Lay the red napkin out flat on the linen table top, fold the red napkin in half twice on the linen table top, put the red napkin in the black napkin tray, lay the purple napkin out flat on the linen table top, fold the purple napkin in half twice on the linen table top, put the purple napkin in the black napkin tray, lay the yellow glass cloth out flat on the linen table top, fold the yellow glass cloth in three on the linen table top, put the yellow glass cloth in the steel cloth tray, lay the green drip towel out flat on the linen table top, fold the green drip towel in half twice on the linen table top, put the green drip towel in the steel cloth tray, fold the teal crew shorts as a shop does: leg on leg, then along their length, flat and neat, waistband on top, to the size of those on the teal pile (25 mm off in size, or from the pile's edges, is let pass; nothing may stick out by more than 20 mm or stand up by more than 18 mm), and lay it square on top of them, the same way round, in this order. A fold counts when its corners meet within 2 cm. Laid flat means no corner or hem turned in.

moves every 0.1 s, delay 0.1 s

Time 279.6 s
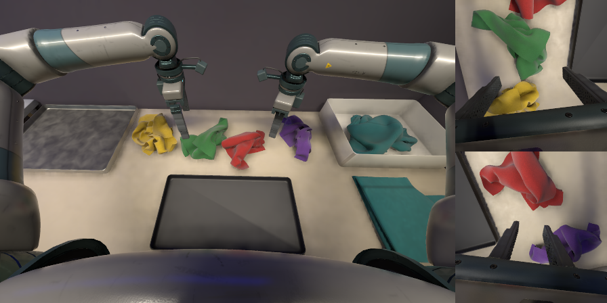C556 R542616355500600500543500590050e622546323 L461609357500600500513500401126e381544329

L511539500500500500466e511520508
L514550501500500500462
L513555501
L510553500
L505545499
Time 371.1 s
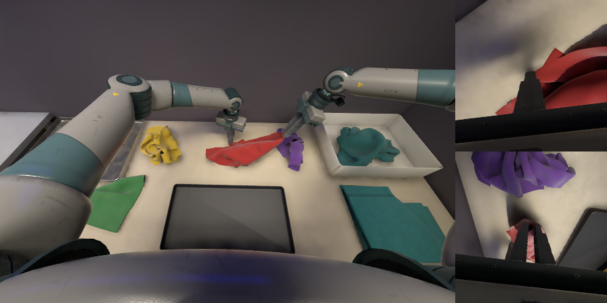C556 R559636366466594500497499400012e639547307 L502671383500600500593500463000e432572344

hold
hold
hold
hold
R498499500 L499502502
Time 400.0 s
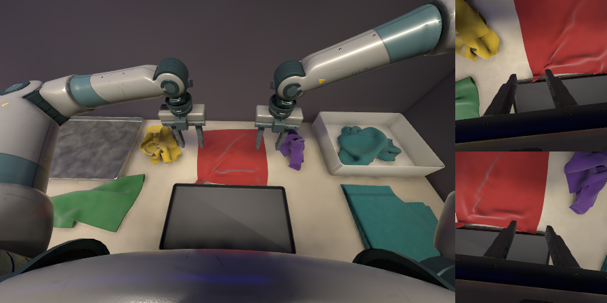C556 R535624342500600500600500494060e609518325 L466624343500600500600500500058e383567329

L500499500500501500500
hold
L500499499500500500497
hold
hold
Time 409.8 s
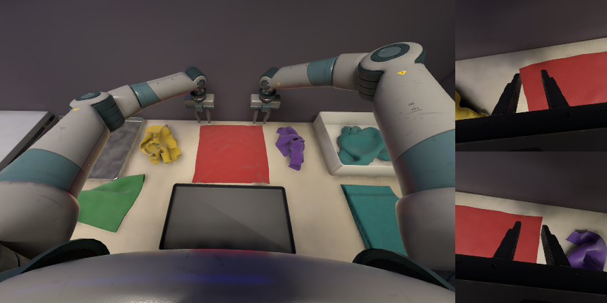C556 R540660408500599514600500497043e588553339 L467660408500599514600500498042e409581337

R499518502503500500500 L500518501
R500514500 L501513499
R500511499 L500510499
R500507499 L500507499
R500503499
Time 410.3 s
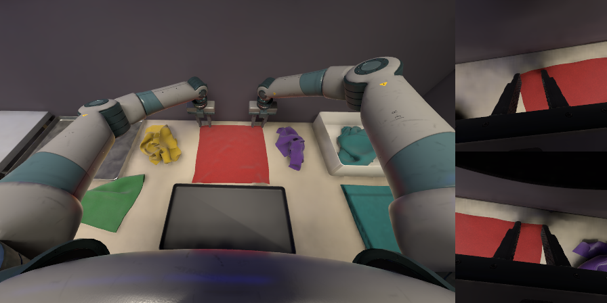C556 R540669410500598517600500497043e585560340 L467669410500599517600500498042e410586336

L500501499
hold
hold
R499501499500500500493 L501499499500500499494
R498501499500500500490 L502499499500500499490
R497501499 L503499499
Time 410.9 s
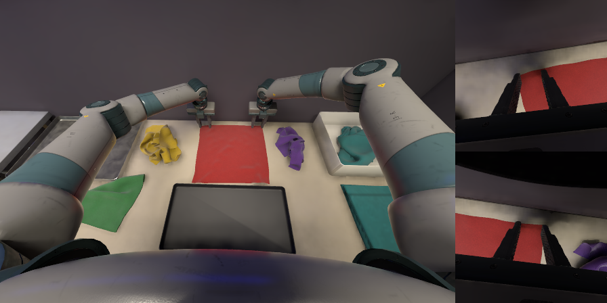C556 R539670411500598518600500497033e585560340 L467670410500599517600500498032e411586336

R496501498500500500493 L504499499501500500494
R496501498 L504499499
R496501498500500500496 L504499499500500500496
R496501498 L504499499
R496501498500500500494 L503499499500500500495
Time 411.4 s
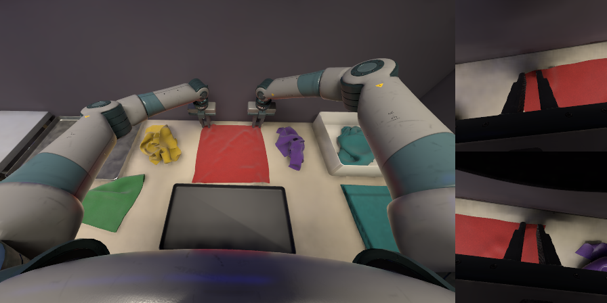C556 R538670411500598518600500497023e584561340 L469670410501598517600500498022e411587336

R497501498 L503499499
R497501498500500500495 L504499499500500500495
R497501498 L504499499
R496501498500500500495 L504499499500500500497
R496501498 L504499499
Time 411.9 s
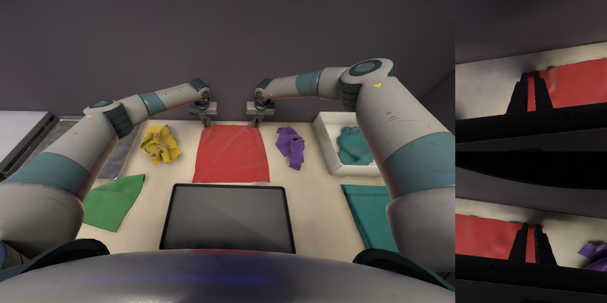C556 R537670411501598518600500497014e583561340 L470670410501599517600500498012e413587337

R496501498500500500497 L504499499500500500497
R496501498 L504499499
R497501498500500500506 L503498499500500500506
hold
hold
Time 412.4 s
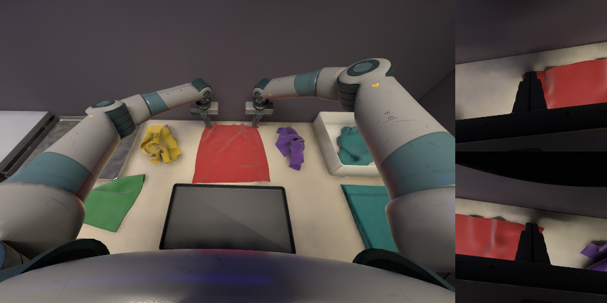C556 R535670410501598518600500497004e582561341 L472670410501599517600500498002e414587337

R499501498500500500495 L500499499500500500495
hold
hold
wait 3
R502501498
R504501498 L499499499
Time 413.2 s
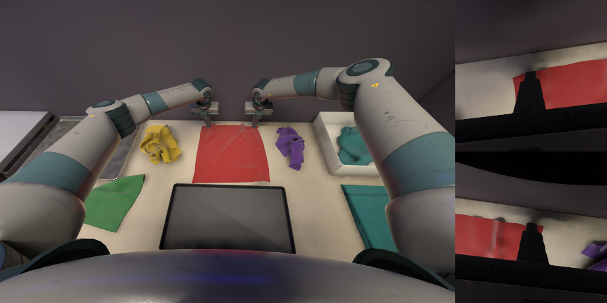C556 R535670410501598518600500497000e582561341 L472670410501599517600500498000e414587337

R507501498 L497499499
R510501498 L496499499
R511501498 L496499499
R512501498 L496499499
R511501498e501502500 L497499499
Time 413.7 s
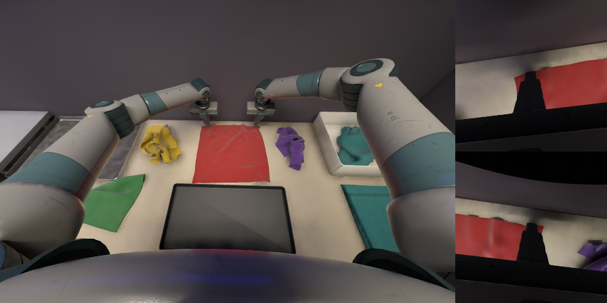C556 R538670410500598518600500497000e584561340 L470670410501599517600500498000e413587337

R509501498 L497499499
hold
hold
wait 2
R501497498 L500495499
R501493498499500500515 L500491499500500500515
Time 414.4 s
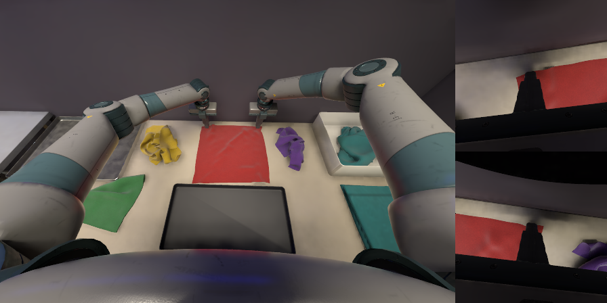C556 R540671410501598518600500497000e585560340 L469670410501599517600500498000e413587336

R500488498497500500500 L500486498498500500500
R498485497495500500540 L500485497495500500540
R493488493490500500540 L500488495490500501540
R488494489486500500522 L501493493486500501518
R489501489487500501500 L502500493487500501500
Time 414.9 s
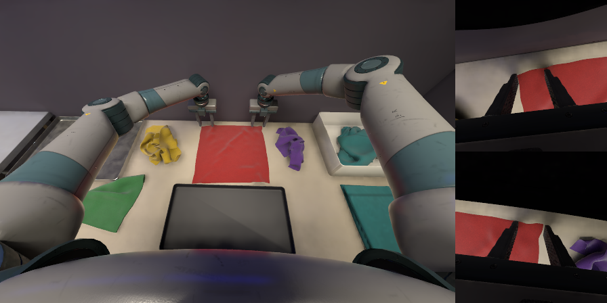C556 R540667410501599513600500497055e584559340 L469666409500599512600500498055e413585338

R493506492491500501500 L501506495491500500500
R497510495 L500509496
R499511497 L500511497
R500510498 L500510498
R500508498 L500509499
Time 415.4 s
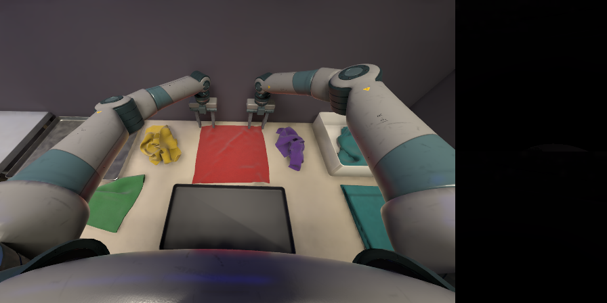C556 R537669407500600500600500497062e578564341 L470669408500600500600500498063e421585339

R500505499
L500502499
hold
R501502499500500500500
hold
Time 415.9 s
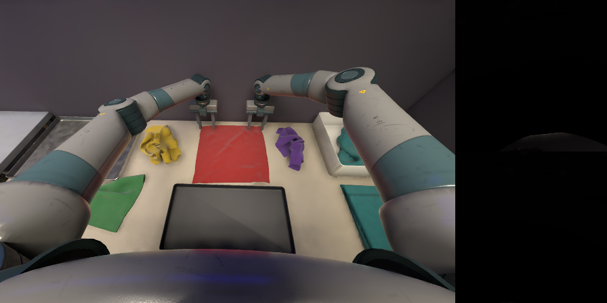C556 R537671407500600500600500497062e577566341 L470671408500600500600500498063e422586339

hold
R500502499500500500493 L501500499500500500493
R498502499500500500490 L502500499500500500490
L503500499
R497503498500500500493 L503500499500500500493
R497503498 L504500498
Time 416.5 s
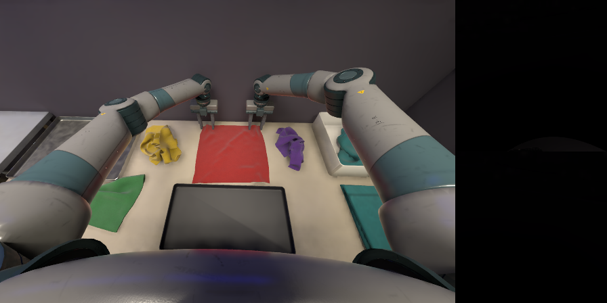C556 R536671407500600500600500497046e576566341 L470671408500600500600500498046e422586339

R497503498500500500496 L504500498500500500496
R496503498 L504500499
R496503498500500500495 L504500499500500500495
R496503498 L504500499
R496503498500500500495 L503500499500500500495
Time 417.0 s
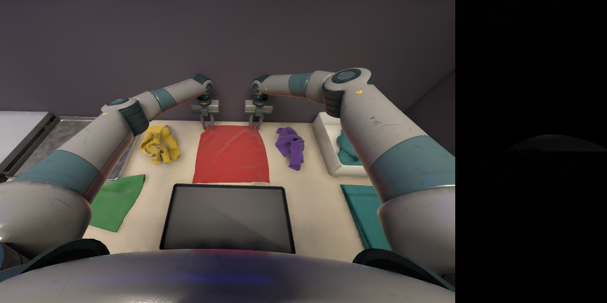C556 R535671408500600500600500497037e575566341 L472671408500600500600500498037e424586339

R496503498 L503500499
R496503498500500500495 L503500499500500500495
R496503498 L504500499
R497503498500500500495 L504500499500500500495
R496503498 L504500499
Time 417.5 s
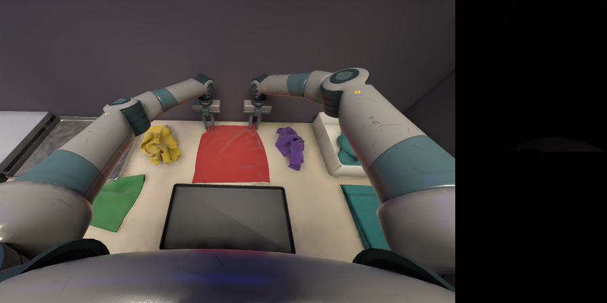C556 R534671408500600500600500497023e574566341 L473671408500600500600500498022e425586340

R496503498500500500495 L503500499500500500496
R496503498 L504500499
R497503498500500500493 L504500499500500500494
R496503498 L504500499
R497503498500500500494 L504500499500500500496
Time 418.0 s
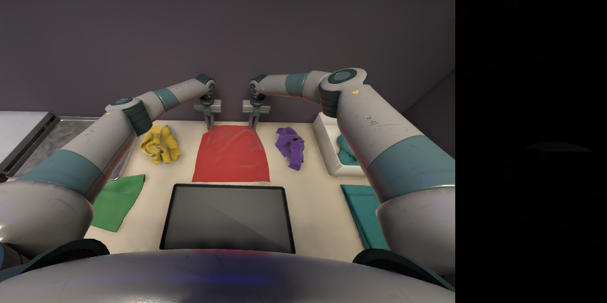C556 R532671408500600500600500497013e573567342 L475671408500600500600500498013e426586340

R497503498 L504500499
R497503498500500500497 L504500499500500500497
R496503498 L504500499e505498502
R496503498500500500504 L503500498500500500505
L502500499
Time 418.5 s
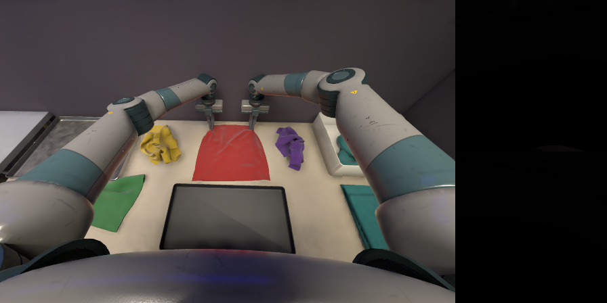C556 R531670408500600500600500497003e572566342 L476670408500600500600500498003e428586340

L501500499500500500497
hold
R499503498500500500495
hold
hold
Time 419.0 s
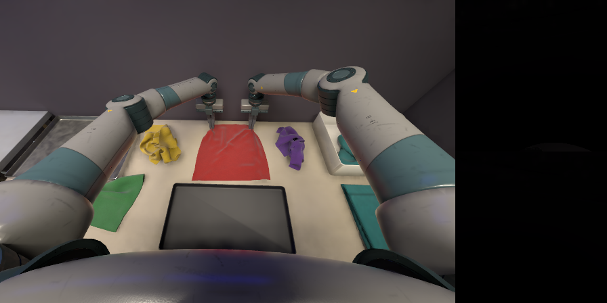C556 R530670408500600500600500497003e572566342 L477670408500600500600500498002e427584341

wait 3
R499497497 L500494498501500500500
R499491495502500500500e504490500 L500488497502500500500
R500481492504500500500 L499478495504500500500
R500471488506500500500 L499471491506500499500
R500468484508500500500 L499469486508500499500
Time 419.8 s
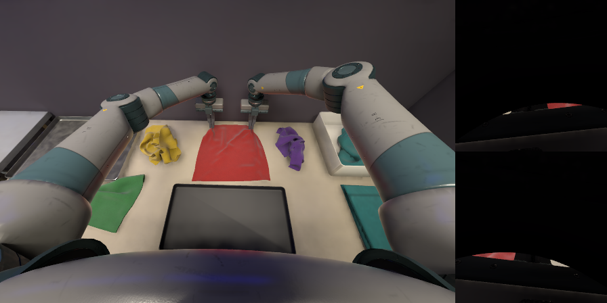C556 R530668406501600503600499497003e574563341 L477667407500600503600500498002e425584339

R500469480509500500500 L500470481509500499500
R500472478510500500500 L500472478510500500500
R499474476510500500500 L500474476510500500500
R499475474510500500500 L500475474510500499500
R499475472509500500500e523480492 L499476473510500499500
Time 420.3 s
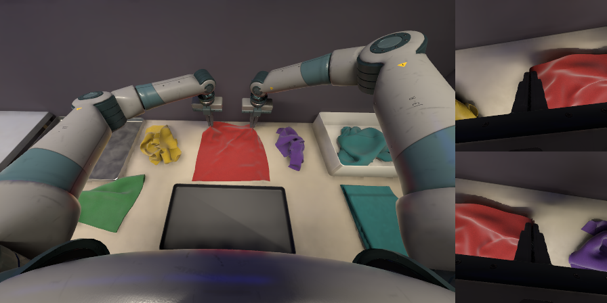C556 R530656398501598517600500497003e586547340 L476655400500599517600500498002e410580338

R500477471510500500500 L499477472510500499500
R499479471510500500500 L499480471510500500500
R500483470510500500500 L499483469510500500500
R499487468510500500500 L499487467510500500500e481499492
R499490466510500500500 L499490466510500500500
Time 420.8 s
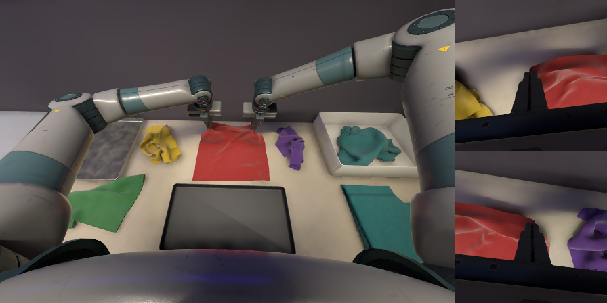C556 R530647387501595531600500497003e594538337 L476647388501595532600500498002e398579334

R498491465510500500500 L499491465510500500500
R499493465510500499500 L499493465509500500500
R499494465510500499500 L500494465509500499500
R499496465510500499500 L500495465509500499500
R499497466510500500500 L499497466510500500500e494510494
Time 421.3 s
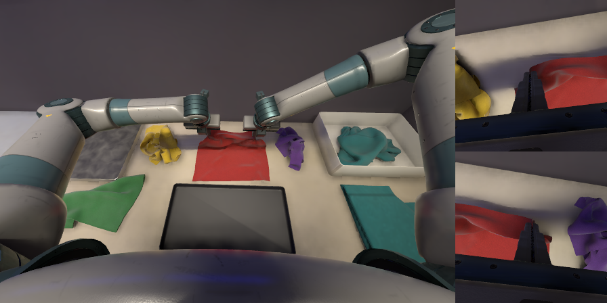C556 R530644373502589545600500497003e599537335 L476644374501589545600500498002e392580331

R499500466510500500500 L499500466511500500500
R499503467511500500500 L499504467511500500500
R499508467511500500500e489526506 L499508468511500500500
R498511469512500500500 L499511469511500500500
R498514469511500500500 L499514469511500500500
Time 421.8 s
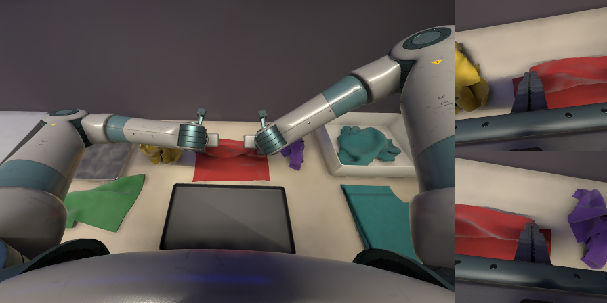C556 R529646360502581558600500497003e598544336 L475645361501582558600500498002e390587328

R498515470511500499500 L500515469511500500500e506528492
R499516470510500499500 L500516470510500500500
R499517470509500500500 L500517470509500500500
R499519471508500500500e470534505 L500519471508500500500
R499520472508500500500e448516511 L499520472507500500500
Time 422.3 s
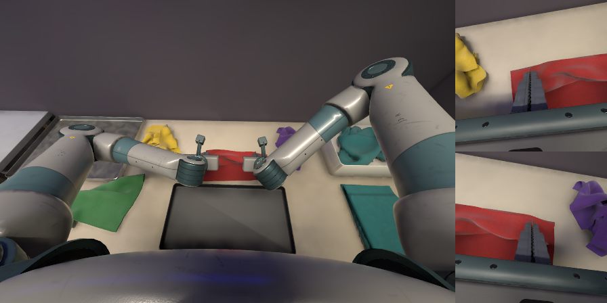C556 R529652348502572569600500497003e591559339 L475651349502572569600500498002e392597324

R499518476506500500500e438501513 L499518477506500500500
R499514483505500499500e443497511 L499515482505500500500
R500508490 L500509489
hold
hold
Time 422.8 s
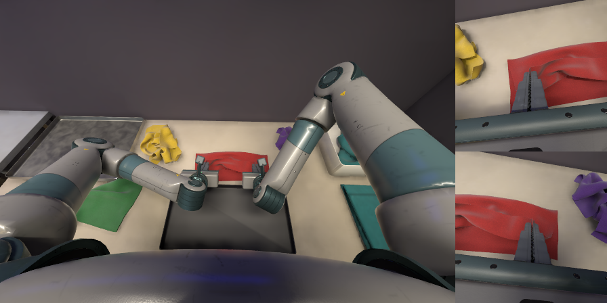C556 R529659340502567574600500498003e572564342 L475658342502567574600500498002e395607319

hold
hold
R500500499
R500498500 L500498500
R501494504 L500494504
R501488509499500501500e505479501 L500489509499500500500e497487507
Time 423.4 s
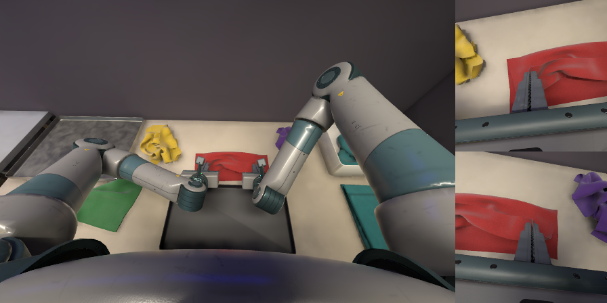C556 R529659340502567574600500497003e570564343 L475658341501567574600500498002e395607319

R501482515e513471501 L501483516
R500478520498500501500e524469499 L501479521498500499500
R501476523e534474496 L502477524
R501476525498500501500e540478494 L502477525498500500500
R501476527498500501500e541481491 L502478526
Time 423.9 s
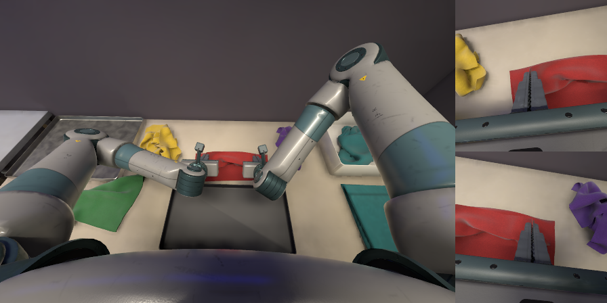C556 R529651347502568573600500497003e576554342 L475651349502569573600500498002e394601323

R501479528e541487490 L501480527499500500500
R501479529498500501500e538489489 L500480528
R501481529e536494489 L500481529
R502481530498500500500e531494489 L500481530
R502485531 L501485530
